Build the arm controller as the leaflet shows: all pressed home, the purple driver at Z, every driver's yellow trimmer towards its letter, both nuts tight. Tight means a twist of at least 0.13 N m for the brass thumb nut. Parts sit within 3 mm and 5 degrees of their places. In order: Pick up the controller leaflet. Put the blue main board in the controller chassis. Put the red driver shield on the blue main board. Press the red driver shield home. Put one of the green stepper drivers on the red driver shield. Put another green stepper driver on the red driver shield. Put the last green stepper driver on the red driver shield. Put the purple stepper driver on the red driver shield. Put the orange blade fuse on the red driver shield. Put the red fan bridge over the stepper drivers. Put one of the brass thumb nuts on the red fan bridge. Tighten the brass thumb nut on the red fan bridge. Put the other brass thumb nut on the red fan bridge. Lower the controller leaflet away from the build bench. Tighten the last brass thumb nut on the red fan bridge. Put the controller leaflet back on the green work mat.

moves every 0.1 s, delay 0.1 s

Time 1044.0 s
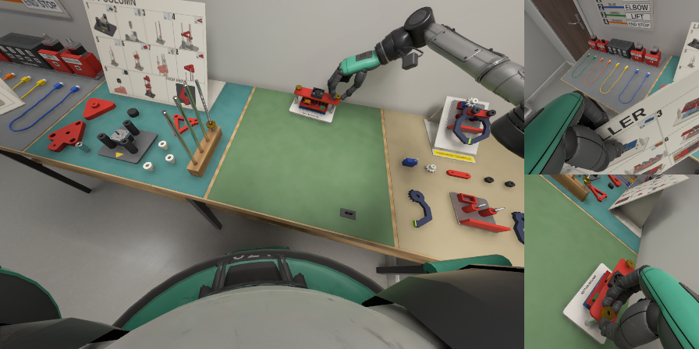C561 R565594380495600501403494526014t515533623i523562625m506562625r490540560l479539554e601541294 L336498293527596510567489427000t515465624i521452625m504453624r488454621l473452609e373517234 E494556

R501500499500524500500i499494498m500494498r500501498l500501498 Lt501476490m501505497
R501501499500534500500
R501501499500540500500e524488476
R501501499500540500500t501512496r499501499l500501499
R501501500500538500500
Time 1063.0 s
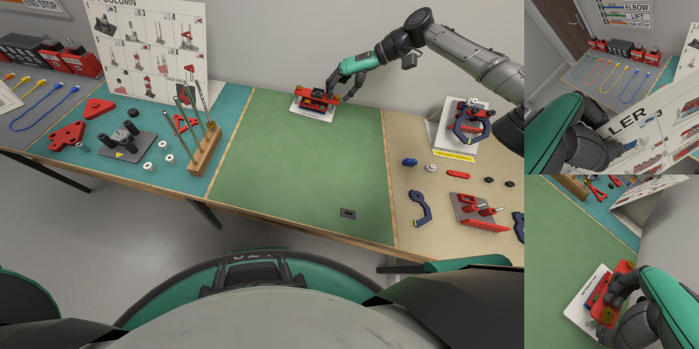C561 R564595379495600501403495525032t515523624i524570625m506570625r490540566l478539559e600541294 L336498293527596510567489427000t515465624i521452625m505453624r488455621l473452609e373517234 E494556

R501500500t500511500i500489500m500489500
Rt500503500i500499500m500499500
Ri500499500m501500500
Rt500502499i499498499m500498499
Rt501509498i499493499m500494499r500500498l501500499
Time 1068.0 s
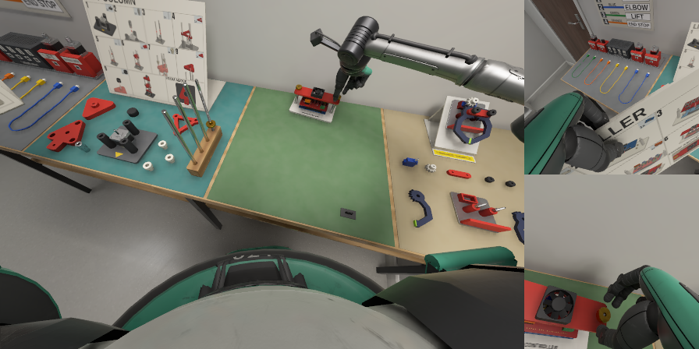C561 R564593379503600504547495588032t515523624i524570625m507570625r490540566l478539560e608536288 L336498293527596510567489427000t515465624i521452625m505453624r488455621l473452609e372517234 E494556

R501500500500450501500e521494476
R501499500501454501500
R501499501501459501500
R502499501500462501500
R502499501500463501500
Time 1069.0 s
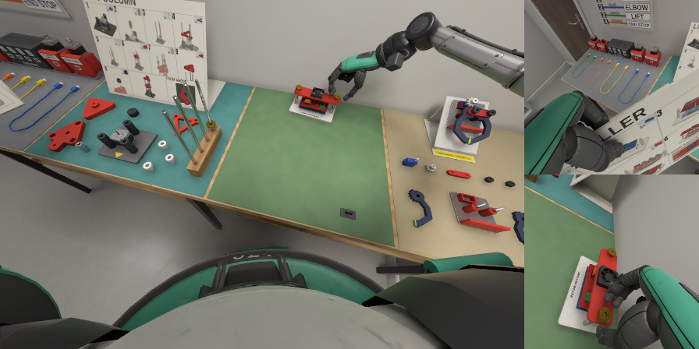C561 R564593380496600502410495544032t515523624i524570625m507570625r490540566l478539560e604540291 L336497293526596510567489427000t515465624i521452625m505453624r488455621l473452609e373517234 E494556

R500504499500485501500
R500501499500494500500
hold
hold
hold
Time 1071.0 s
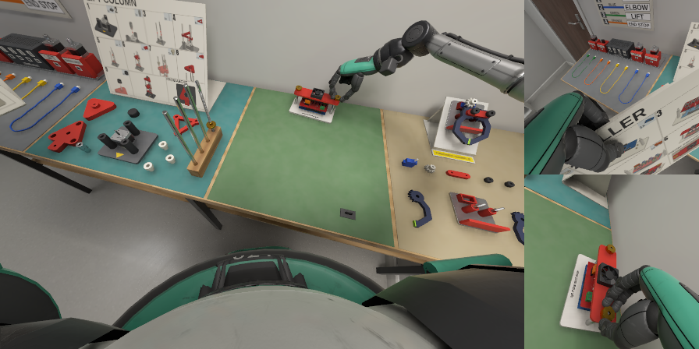C561 R564595380497600503433496574015t515533624i524562625m506563625r490540558l479540553e612537283 L336498294527596510567489427000t515465624i521452625m504453624r488455621l473452609e373517234 E494556

R500500499501537500500m500492497r500501499l500501499 Lm500503498
R500500499501536500500
R501500499500538500500r500502499l500501499
R501500500500542499500
R501500500500544499500
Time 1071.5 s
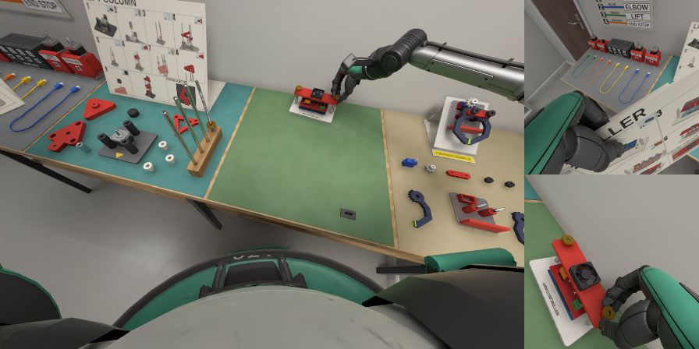C561 R564595379499600505497495600014t515533623i524562625m507563625r490542556l478542551e612536283 L336498294527596510567489427000t515465624i521452625m503453623r488455621l473452609e373517234 E494556

R501499500500545499500
R501499500499545499500
R501500500500545499500
R501500500500544499500t500510497i499494498m499494497e466501529
R501500499499544500500t500508498i499496499m499496498r499501500
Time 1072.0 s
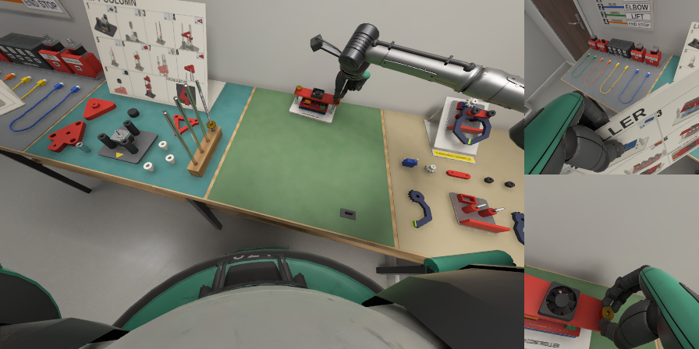C561 R564595380503600504572495569014t516532624i524561625m507561625r490543556l478542551e598539296 L336498294526596510567489427000t515465624i521452625m503453623r488455621l473452609e373517234 E494556

R501499499499537500500
R501499499500525499500
R502500499500513499500
Rt501510498
Rt502512496i499495498
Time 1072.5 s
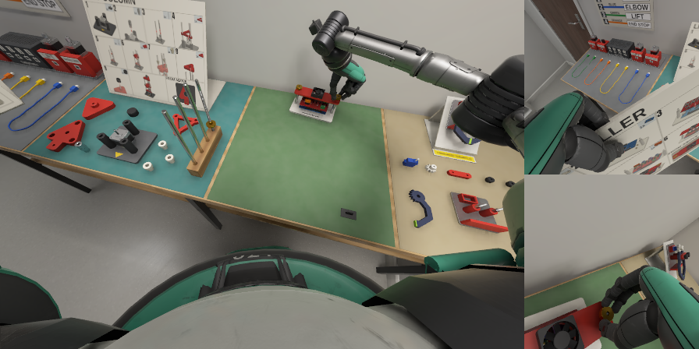C561 R564595379505600502596495527015t514531624i524561625m506561624r490543556l478542551e588540302 L336498293527596510567489427000t515465624i521452625m503453623r488455621l473452609e373516234 E494556

R501500499500500500500t502513496i498494498m500496498
Rt502514496i498493498
Rt502513496
Rt501506498i500497499m500498499
Rt500499500i501500500m500500501
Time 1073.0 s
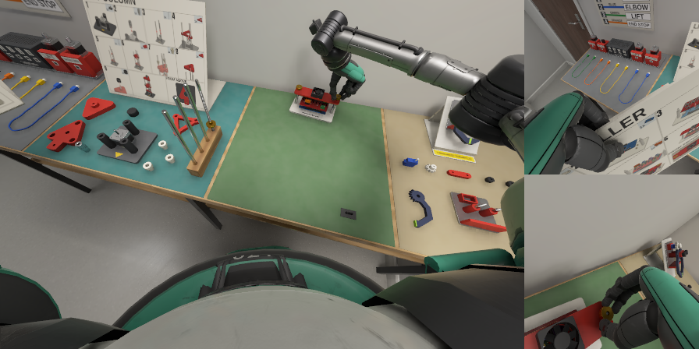C561 R564595379505600502596495526014t514532624i524562625m506560624r490543556l478542551e588540303 L336498293527596510567489427000t515465624i520452625m503453623r488455621l473452609e373516234 E494556

Ri500501500m500501500
Rt500499500i500502500m500502500
Rt500499500i500502500m500503500
Rt500497500i500503500m500504500
Rt500494500i500505500m500506500r500500503l500499501
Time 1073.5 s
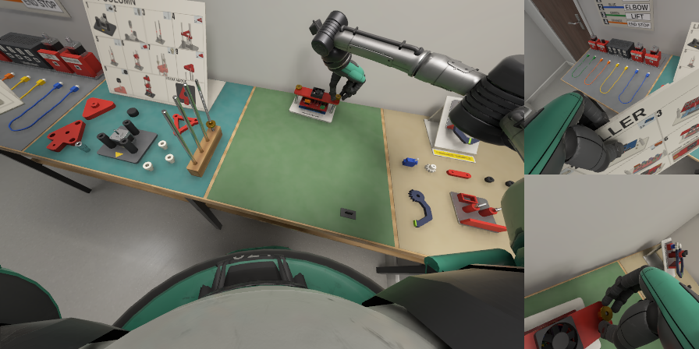C561 R564595379505600502596495527020t514529624i524564625m506563624r490543556l478542551e588540303 L336497293527596510567489427000t515465624i520452625m503453623r488455621l473452609e373516234 E494556

Ri499505500m500505501r500497506l501498505 Lt503475490i499513494m501504498r500501500
Rt501497500m500504501r500497507l501498506
Rr500498506l501498506 Lm501505498
R500498500500493500500l501500504
R500497500500481500500r500500502e517492492 Lt501484492i500513494m501502499r501497499l500497500
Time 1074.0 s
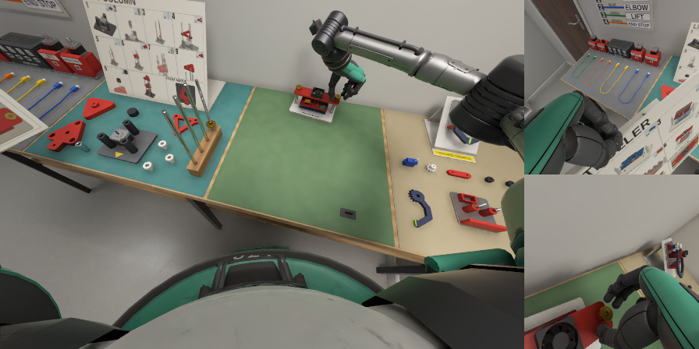C561 R564595379505600502596495528031t515524624i523570625m506570625r490540564l478539558e589540302 L336497293526596510567489427000t516455622i520450625m504455623r488456621l473452609e373516235 E494556

R501496499500468500500 Ll500496500
R501495499500457500500r500500501 Lt502484493i497513494m500501499
R501496499500451500500 Li494510495
R501498498500449501500
R501499499500449501500e531493469 L500500500t503486493i498514493
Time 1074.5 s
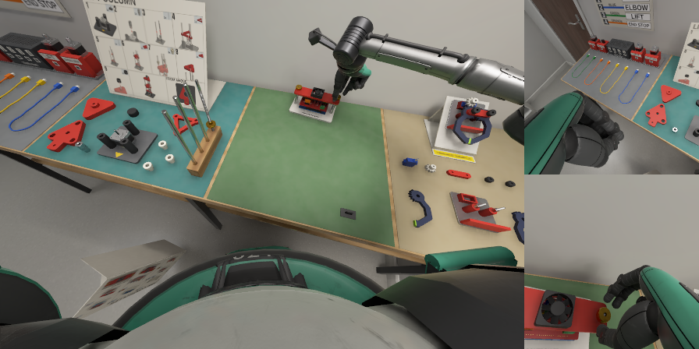C561 R564593379503600504554495584031t515524624i523570625m506570625r490540566l479539559e607537289 L336497293527596510567489427000t515452621i523450626m504453623r488453620l473448609e373516235 E494556

R501499499500449501500 Li497513494
R501499500500452501500 Li495511495
R502499500501457501500e509494489 Li494508496
R502499501501461501500 L500500500t503488494i496510495
R502498501500462501500 Li498513494
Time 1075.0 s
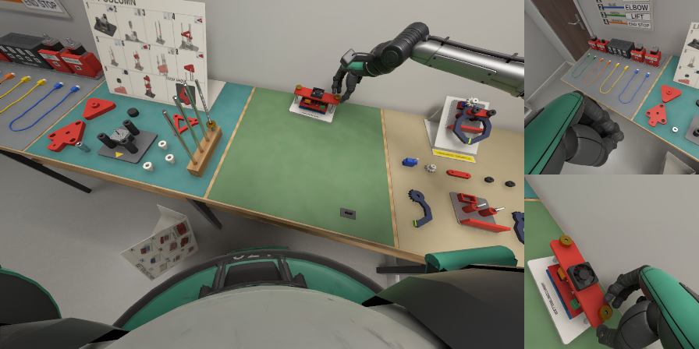C561 R564593379499600504469496595031t515524624i523570625m506570625r490540566l479539559e614534281 L336497293527596510567489427000t514451620i521450625m504452624r488453620l473448609e372517234 E494556

R501499501500462501500
R500499502500461501500
R500502501500457501500
R499503501500456501500
R499504500500468501500
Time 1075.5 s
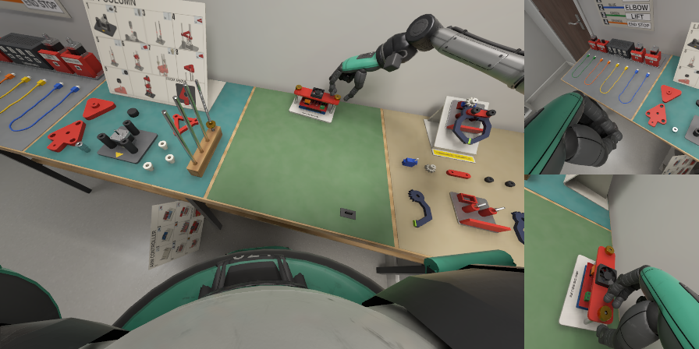C561 R565593379496600502412495548031t515524624i523570625m506570625r490540566l479539559e605539290 L336497293526596510567489427000t513451620i520449625m503452624r488453620l473448609e372517234 E494556

R499503500500482501500
R501502500500492500500
hold
hold
hold
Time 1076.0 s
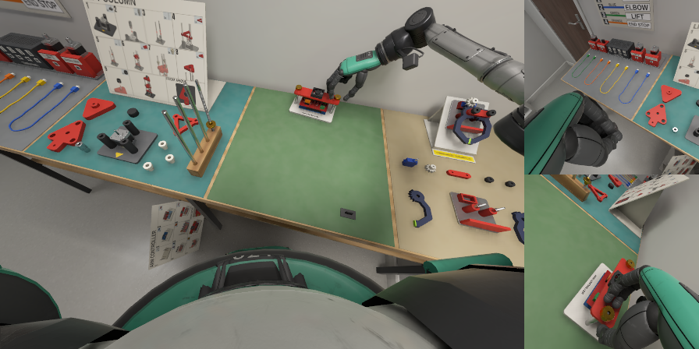C561 R565594379495600501403494525031t515524624i523570625m506570625r490540566l479539559e601540294 L336497293526596510567489427000t513451620i520449625m503452624r488453620l473448609e372517234 E494556

R499500499t500502500i500497500m501497500
Rt500508500i500491500m501491500
Rt500503500i500497500m500498500
R500500500500501500500t500505499i500498499m500498499r500500499
R500500500500507500500t501509498i499497499m499496498r500500497l500500498
